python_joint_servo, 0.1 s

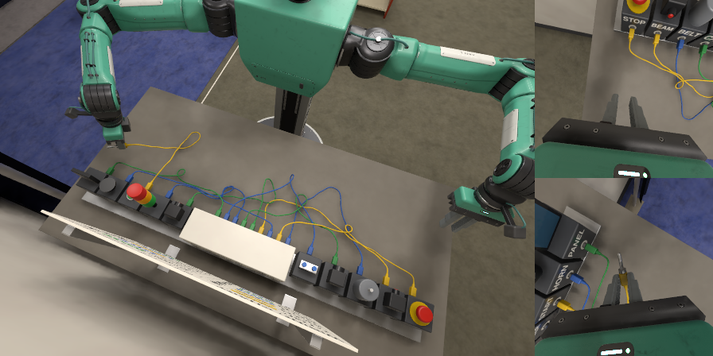R joints 85 70 -84 111 74 -92 91, 552 -429 102, 16 -19 -97, -77 -64 0, 14. L joints 70 97 -60 107 92 -84 12, 465 596 187, 27 0 -96, 1 -100 0, 21. Torso joints 567. Base. Camera 784 187 819, -38 -13 -91, -37 93 2
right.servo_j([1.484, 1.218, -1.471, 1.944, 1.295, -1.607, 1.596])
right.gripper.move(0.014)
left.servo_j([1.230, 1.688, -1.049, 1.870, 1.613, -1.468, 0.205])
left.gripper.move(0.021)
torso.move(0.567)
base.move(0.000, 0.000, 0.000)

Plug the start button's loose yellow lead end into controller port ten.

right.servo_j([1.504, 1.137, -1.487, 1.991, 1.301, -1.614, 1.601])
right.gripper.move(0.000)
left.servo_j([1.204, 1.691, -1.029, 1.871, 1.615, -1.461, 0.205])
torso.move(0.569)
